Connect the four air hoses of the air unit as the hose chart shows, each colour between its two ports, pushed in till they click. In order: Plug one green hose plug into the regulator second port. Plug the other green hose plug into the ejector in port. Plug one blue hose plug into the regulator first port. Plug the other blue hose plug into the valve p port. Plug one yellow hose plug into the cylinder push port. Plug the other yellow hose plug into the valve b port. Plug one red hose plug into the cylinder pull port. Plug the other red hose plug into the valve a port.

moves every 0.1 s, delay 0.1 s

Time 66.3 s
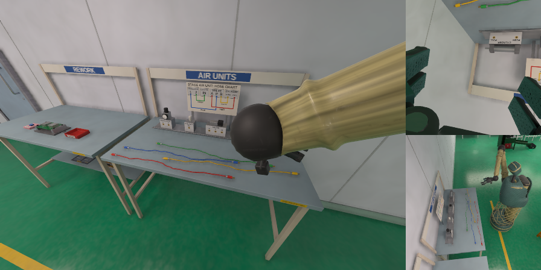C533 R553558332556551566428491568112e601461235

hold
B500500502
B500500508
B500500517
B500500525
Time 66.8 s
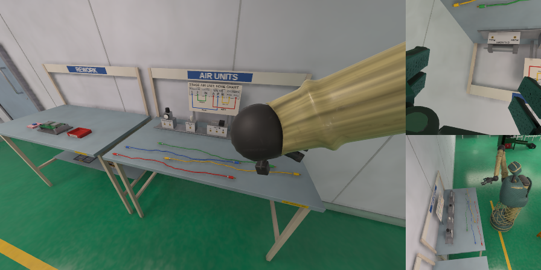C533 R553558332556551566428491568112e601461234

R499500501 B500500533
B500500541
B500500549
R498500500 B500500555
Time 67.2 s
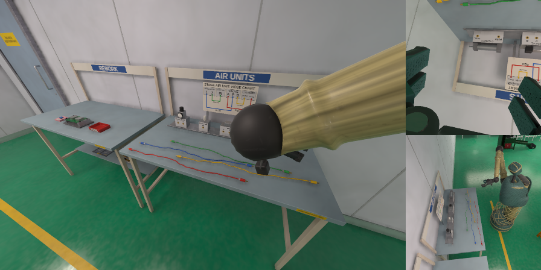C533 R553558332556551566428491568112e601461235

B500500561
B500500567
B500500572
B500500576
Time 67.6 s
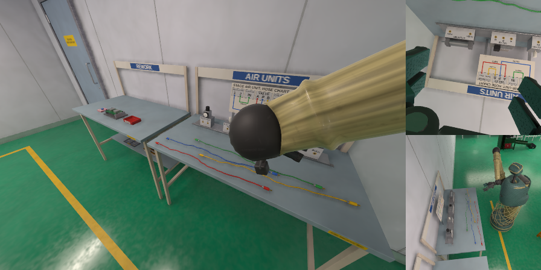C533 R553558332556551566428491568112e601461232

R499500501 B500500580
B500500581
B500500584
B500500585
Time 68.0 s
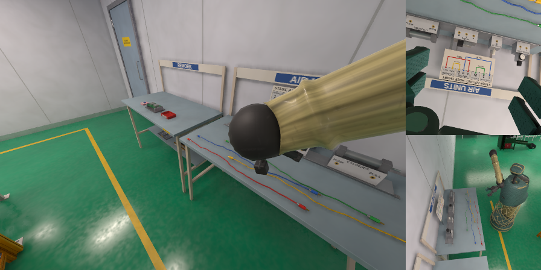C533 R553558332556551566428491569112e601461232

B500500583
B500500582
B500500580
B500500577
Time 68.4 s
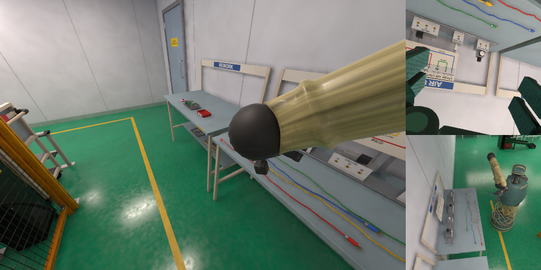C533 R553558332556551565428491569112e601461232

B500500575
B500500570
B500500565
B500500559
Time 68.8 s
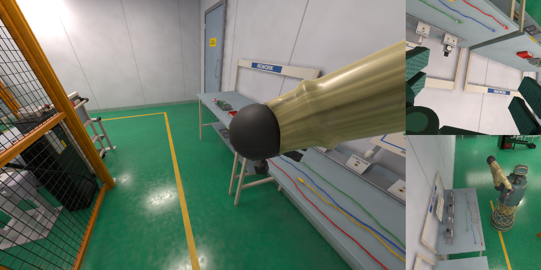C533 R553558332556551565428491569112e601461232

B500500552
B500500545
R501500499 B500500537
B500500530
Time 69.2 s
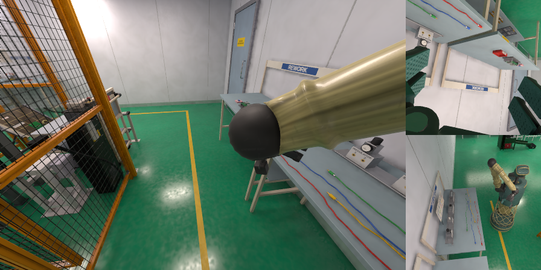C533 R553558332556551565428491569112e601461235

B500500522
B500500513
R500499500 B501500505
B506500500
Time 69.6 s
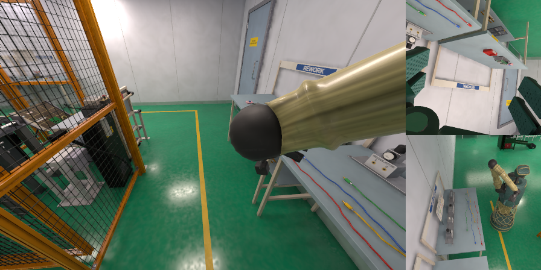C533 R553558332556551566428491569112e601461235

R501500500 B516500499
B527500500
B537500500
B547500499
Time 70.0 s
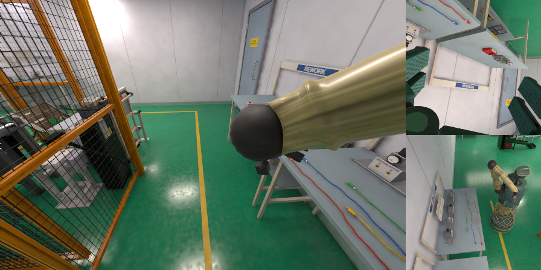C533 R553558332556551566428491568112e602461235

B554500499
B560500500
B565500500
B567500500
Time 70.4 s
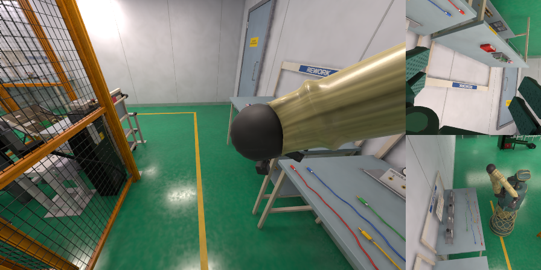C533 R553558332556551566428491568112e600461232

B567500500
B567500500
B563500500
B557500500
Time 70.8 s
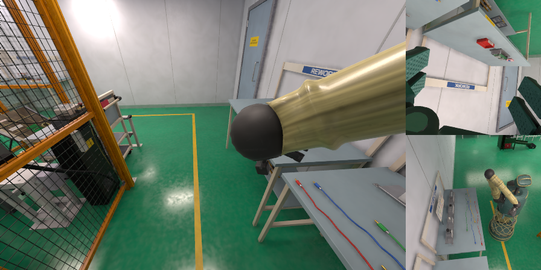C533 R553558332556551566428491568112e601461234

B550500500
B543500500
B532500500
B521500500
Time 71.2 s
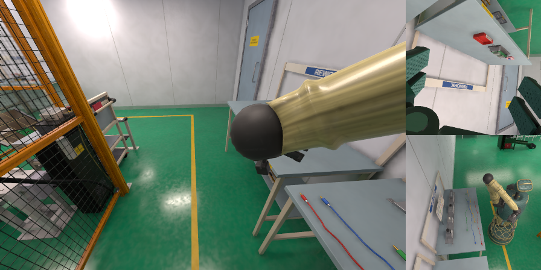C533 R553558332556551565428491569112e601461232

B510500500
B503500497
B500500489
B499500479
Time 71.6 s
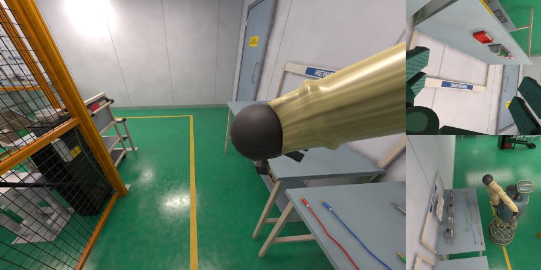C533 R553558332556551566428491569112e601461235

B499500470
B499500461
R500499499 B500500452
B500500444
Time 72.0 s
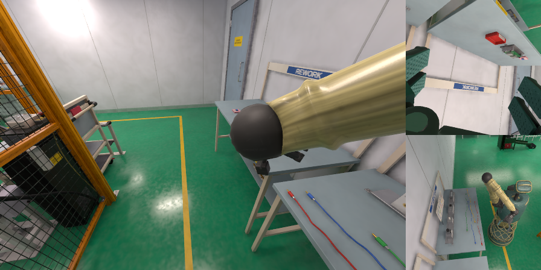C533 R553558332556551566428491568112e602461235

R501500499 B500500438
B500500431
B500500426
B500500423
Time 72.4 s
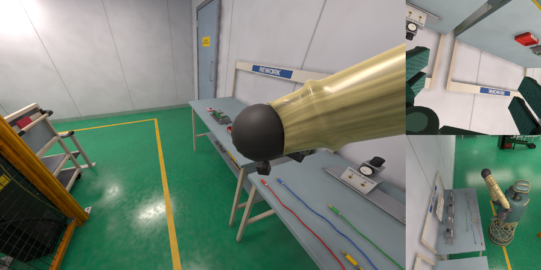C533 R554558331556551566428491568112e602461234

R500500500 B500500420
B500500419
B500500418
B500500418
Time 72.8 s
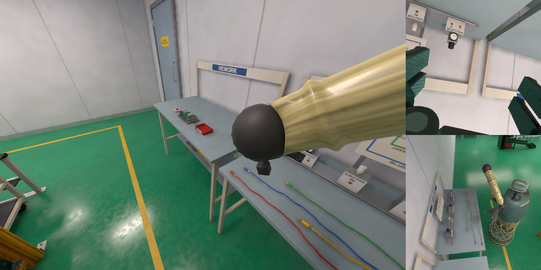C533 R554558331556551566428491568112e601461238

B500500420
B500500424
B500500428
B500500432
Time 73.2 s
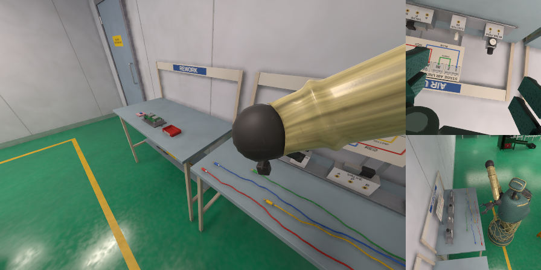C533 R554558331556551566428491568112e602461234

B500500439
B500500445
B500500453
R498500500 B500500462
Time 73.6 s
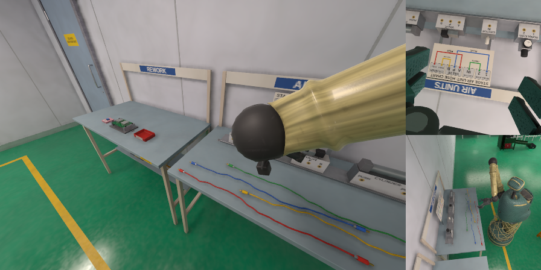C533 R554558331556551566428491568112e602461236

R498500501 B500500471
B500500480
B500500490
R499500500
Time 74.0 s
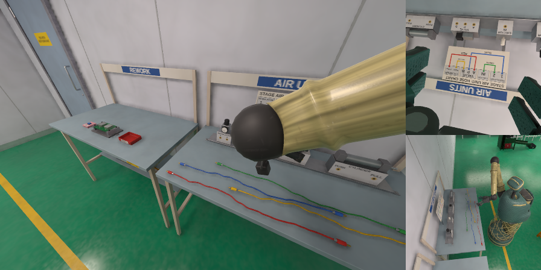C533 R553558332556551566428491568112e601461235

hold
hold
hold
R499500501
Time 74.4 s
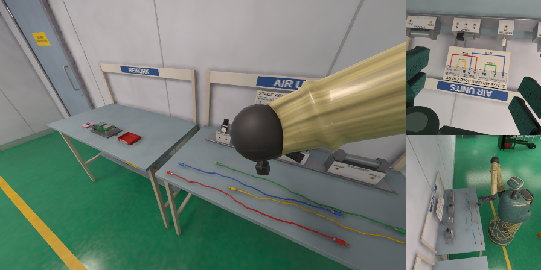C533 R553558331556551566428491568112e601461235

R497500506499497498500e509506512
R493500513498492495496e520513525
R489501524496486490500e526520539
R484502533495480486493e528526548
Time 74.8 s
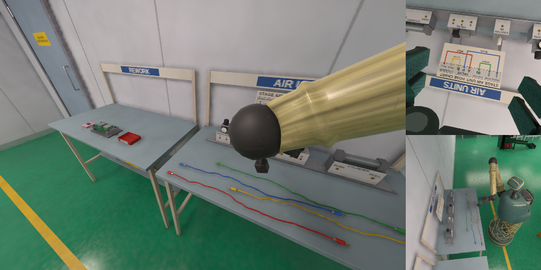C533 R551558335553549569422497563109e605464240

R479502540494476483500e529531551
R477502542494475482497e518524541
R477503541494474481500
R475503538495473479497
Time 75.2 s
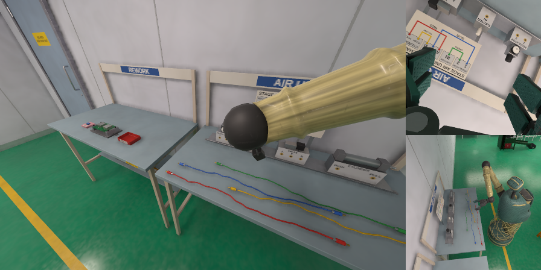C533 R542559352539545580408523532101e615474259

R475504535496473478500
R476506534496474478497
R477508531496474478500
R477508528497475477497
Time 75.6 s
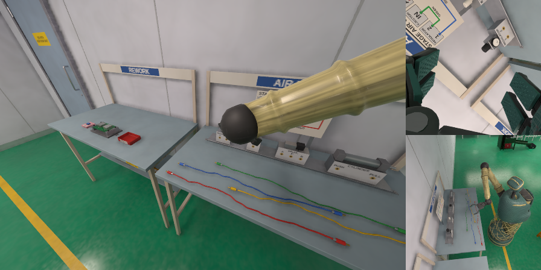C533 R532562367521542588415553495095e612476267

R478509525497475476500
R478511524497475476500
R479512522498475476497
R481514519499476476494
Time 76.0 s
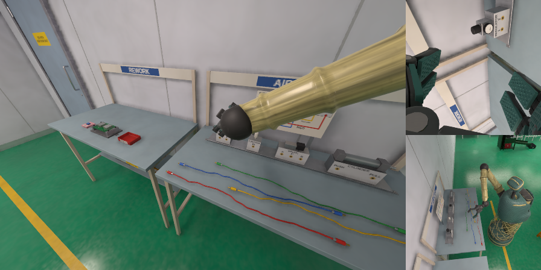C533 R522567379501542591451579463089e607476273

R482515517499476476500
R482516515499476476500
R484518514499476475500
R485519512499476475495
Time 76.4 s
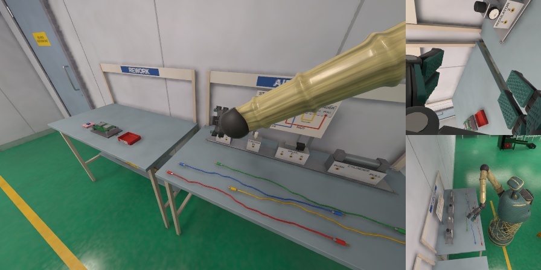C533 R515573386487545588491588453086e601475276

R487519510500477476500
R489521508500477476497
R491522507500477476500
R492523506500477476500
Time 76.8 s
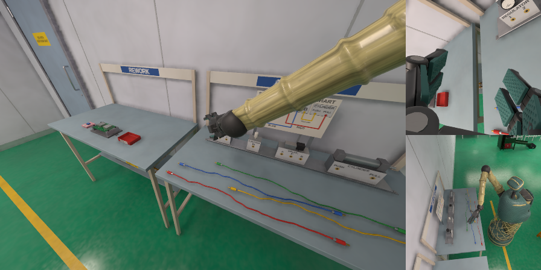C533 R510581390475552581538583458078e591473278

R494523505500477476500
R496524504500477476495
R497524503500476476500
R499525503500476477497
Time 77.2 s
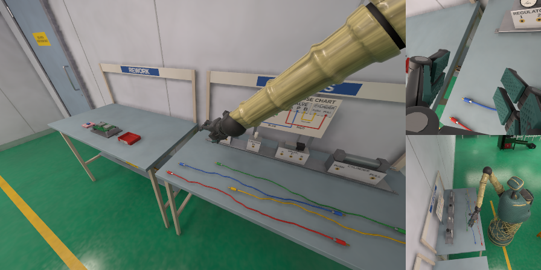C533 R507593392468564570579559483073e576471282

R502525502500476477500
R504526501500476477500
R505525500500476477500
R507525500499476477495
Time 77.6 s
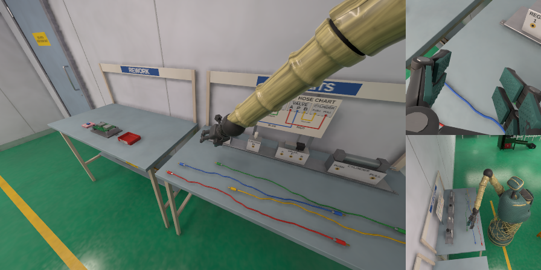C533 R509604393468575558595528516070e567473287

R510525499499476477500
R512524500499476478500
R514523499498476479497
R516522499497476479495
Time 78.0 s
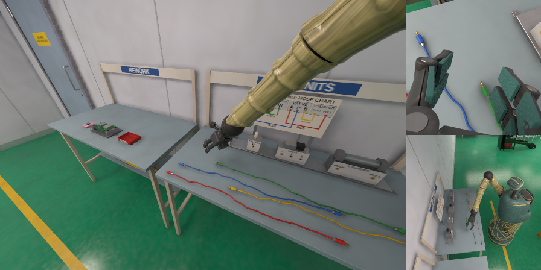C533 R513613392474584548589502546063e562474291

R517521499497476479500
R517520499497476479500
R516519499497478481500
R515516500498481483497
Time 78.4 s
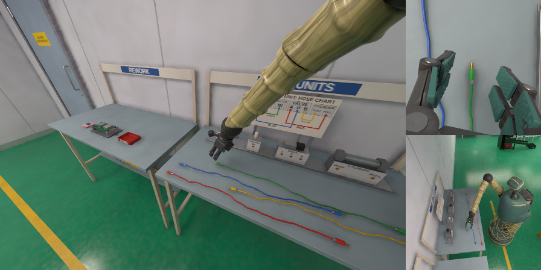C533 R520622392485592536564481575060e556478296

R511512500499486487500
R507508499499491492500
R503504499499496496500
R502501500
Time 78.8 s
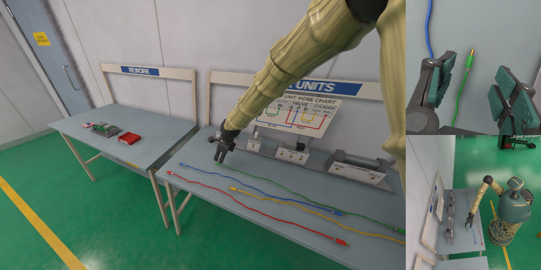C533 R525627392494594532544474586057e552480299

hold
hold
R501504501497501500494
R502511503493501500478
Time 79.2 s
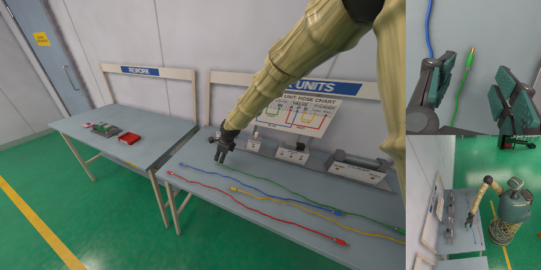C533 R525627392494595532544474586057e551480299

R503520505488501501500
R504526507484502501485
R505528507484502501500
R504526505488502500500
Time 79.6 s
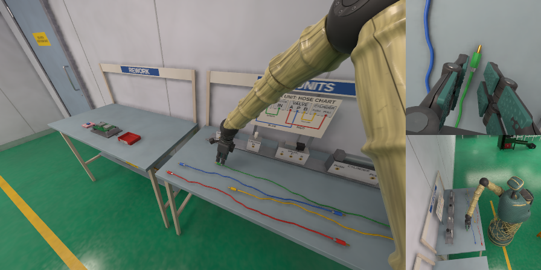C533 R526636394494599513546491588024e558489308

R502521502493502500500
R500516501496501500500
R500511501
R500508500
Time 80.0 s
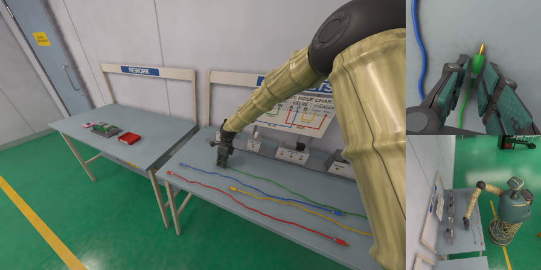C533 R527645395494600503548500588024e561498317

R500504499
R500502499
hold
hold
R500500500500500500476
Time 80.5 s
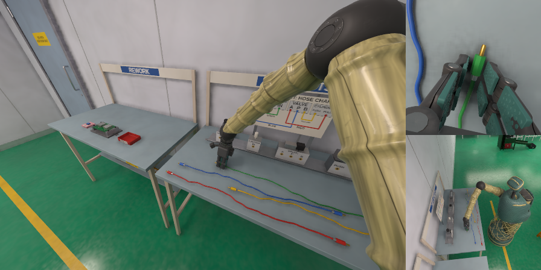C533 R527647395494600503548500588024e561500318

hold
hold
hold
hold
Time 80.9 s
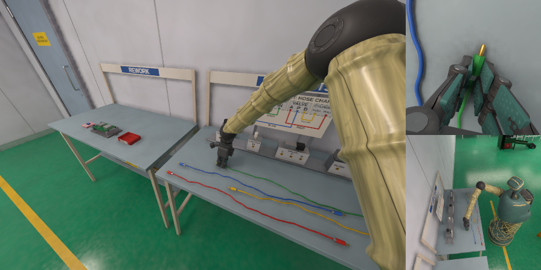C533 R527647395494600503548500588014e561500318

hold
Re505501501
Re518505502
Re529509503
Re533511504
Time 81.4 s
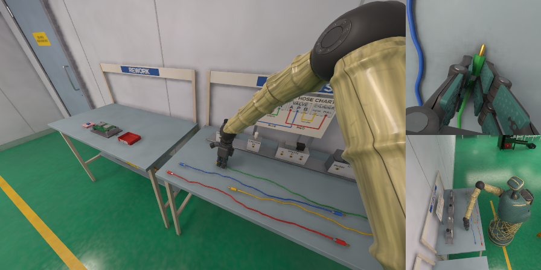C533 R527646395494600503548500588014e567501318

Re534512504
Re533514504
Re534517504
Re535519503
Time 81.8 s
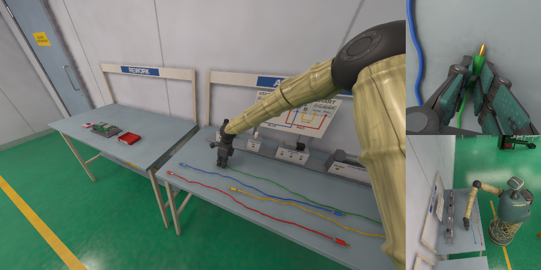C533 R527647395494600503548500588014e578506320

Re535522504
R501499500e534522503
R501495500e524514500
R500490501500501500500e511502497
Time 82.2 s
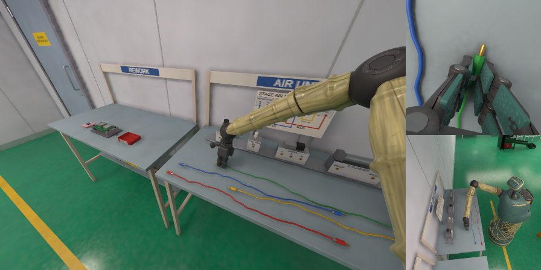C533 R527646395494600503548500588014e593514321

R499479502501505500500
R499470505502510501500
R500470509503517502500
R500474512503523502500
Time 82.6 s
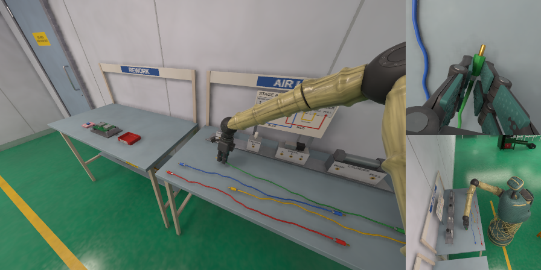C533 R527637397493600506557499582014e595511318

R500481515504528502500e480479492
R499487516504530502500e475482494
R500492516504532502500e471484497
R501496516503532501500
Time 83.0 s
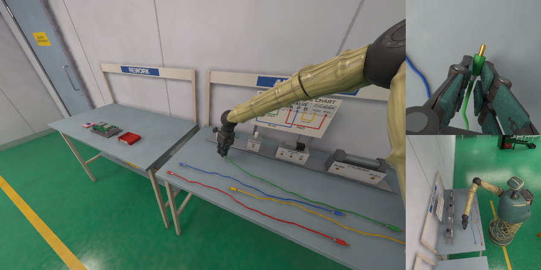C533 R528629404495599515589497546014e584501314

R501499517502532501500
R501502517501532501500
R501504517500532501500
R502506518499531502500
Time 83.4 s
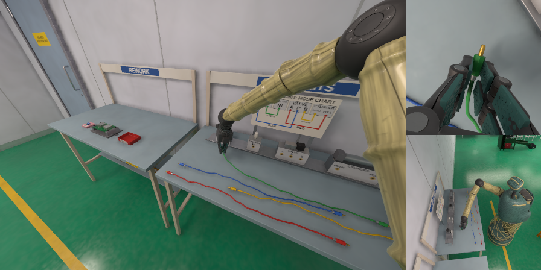C533 R528630411501599517600498505013e573499315

R505508522497529502500e480515514
R508510526496526502500e488522518
R510511528496520502500e495526519
R511509527496513502500e501527518
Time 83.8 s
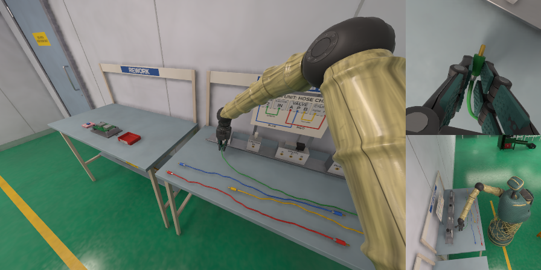C533 R531634421504599511594500465013e563504321

R509506521497507501500e504522514
R506504514498503501500e504515509
R503502507
hold
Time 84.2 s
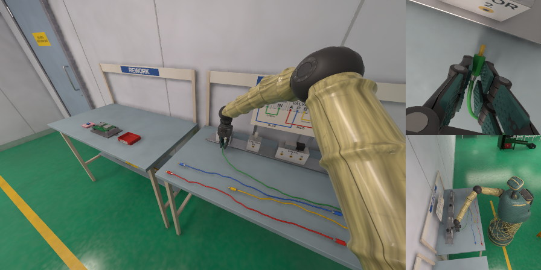C533 R534636429503600506590500456013e564514328

hold
hold
R501500499
R501500500
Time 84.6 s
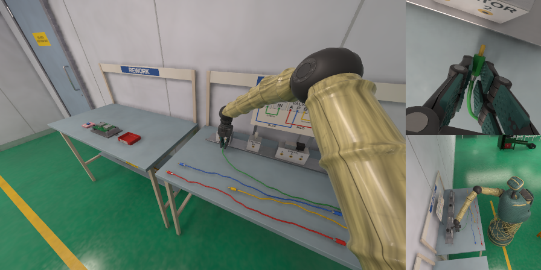C533 R534636429503600506590500456013e564515328

R499499502
R499500506
R500500509
R502500512
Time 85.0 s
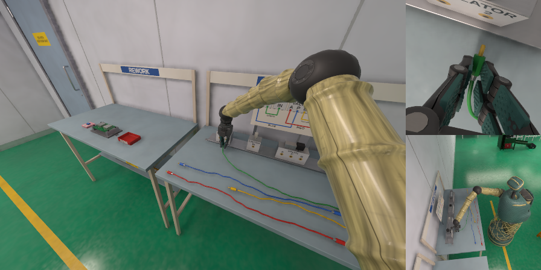C533 R534636431503600506590500456013e564516329

R503500513
R503499513
R503500512
R503500510
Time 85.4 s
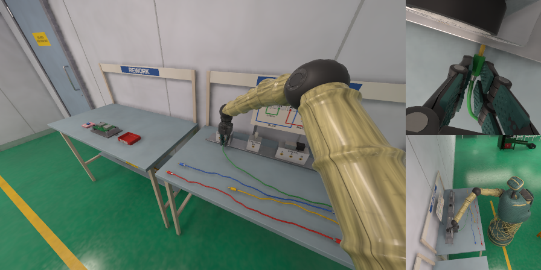C533 R535636437503600506590500456013e564521331

R504499508
R504499507
R505498508
R506498509
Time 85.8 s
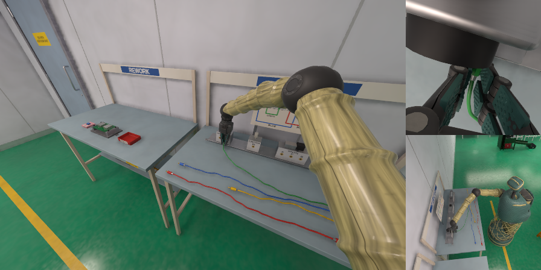C533 R537636440503600505590500456013e564524333

R506498508
R506498509502501499500
R506498509
R505498506
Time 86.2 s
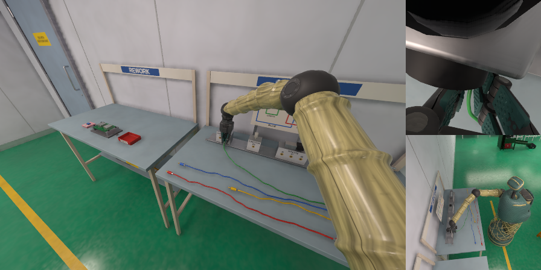C533 R537636441503600505590500456014e564526334

R505498506
R504498505
R502499500
R500499497
